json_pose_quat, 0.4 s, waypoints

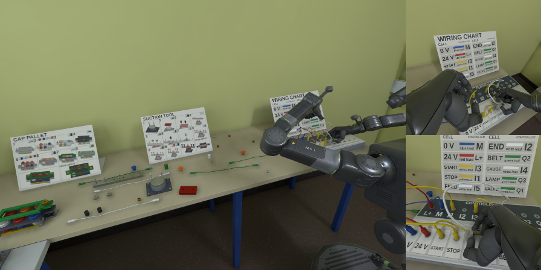R 508 -59 853, 5 58 -81, 100 -10 -1, 10, tips 19 28 106, 18 62 107, 6 44 68, -10 40 59, -22 39 54. L 487 84 1037, -4 -65 -76, -100 6 0, 12, tips 17 -28 107, 17 -66 108, 6 -44 74, -10 -41 66, -21 -39 59. Base. Camera -384 889 1496, 88 -15 -46, -20 -98 -6
{"right": {"position": [0.508, -0.059, 0.853], "rotation": [0.208, -0.706, -0.638, -0.225], "gripper": 0.010, "thumb": [0.019, 0.028, 0.106], "index": [0.018, 0.062, 0.107], "middle": [0.006, 0.044, 0.068], "ring": [-0.010, 0.040, 0.059], "little": [-0.022, 0.039, 0.054]}, "left": {"position": [0.487, 0.084, 1.037], "rotation": [0.252, 0.642, -0.685, 0.236], "gripper": 0.012, "thumb": [0.017, -0.028, 0.107], "index": [0.017, -0.066, 0.108], "middle": [0.006, -0.044, 0.074], "ring": [-0.010, -0.041, 0.066], "little": [-0.021, -0.039, 0.059]}, "base": [0.000, 0.000, 0.000]}

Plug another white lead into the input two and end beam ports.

{"right": {"position": [0.434, -0.133, 0.968], "rotation": [0.213, -0.700, -0.642, -0.229], "gripper": 0.011, "thumb": [0.017, 0.029, 0.106], "index": [0.017, 0.065, 0.108], "middle": [0.006, 0.043, 0.074], "ring": [-0.010, 0.041, 0.066], "little": [-0.022, 0.039, 0.060]}, "left": {"position": [0.479, 0.062, 1.076], "rotation": [0.247, 0.657, -0.672, 0.239], "index": [0.017, -0.067, 0.108]}}
